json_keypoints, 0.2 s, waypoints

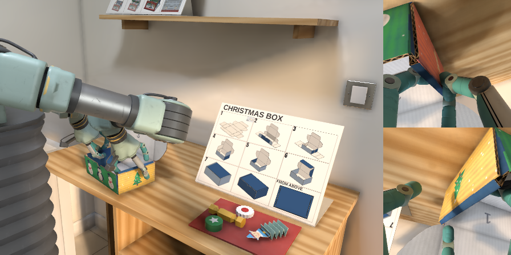R 490 -105 73, 49 -3 -87, 21 98 8, 88, tips 0 -44 145, 47 34 145, -45 28 146. L 506 133 66, 53 6 -84, -17 99 -3, 11, tips 0 -4 142, 12 -21 142, -11 -3 138. Base. Camera -151 -862 540, 73 61 -31, 65 -76 3
{"right": {"points": [430.4, -101.1, 176.9, 478.5, -157.6, 68.3, 500.7, -52.6, 76.9], "thumb": [0.0, -44.4, 144.9], "index": [47.4, 34.4, 145.3], "middle": [-44.5, 28.0, 146.1]}, "left": {"points": [442.3, 125.2, 167.5, 503.5, 147.9, 65.6, 508.7, 117.7, 66.6], "thumb": [0.0, -4.4, 142.1], "index": [12.0, -21.4, 142.1], "middle": [-10.7, -2.6, 137.8]}, "base": [0.0, 0.0, 0.000]}

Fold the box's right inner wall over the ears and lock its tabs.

{"right": {"points": [430.4, -101.3, 175.4, 478.3, -161.1, 67.1, 501.2, -50.5, 75.3], "thumb": [0.0, -44.8, 146.6], "index": [61.1, 31.3, 144.8], "middle": [-42.8, 25.3, 146.6]}, "left": {"points": [442.4, 125.3, 162.5, 502.4, 154.2, 60.6, 509.1, 114.6, 61.2], "thumb": [-8.0, -30.3, 119.1], "index": [6.5, 19.6, 128.3], "middle": [5.0, 2.6, 127.7]}, "base": [0.0, 0.1, 0.000]}
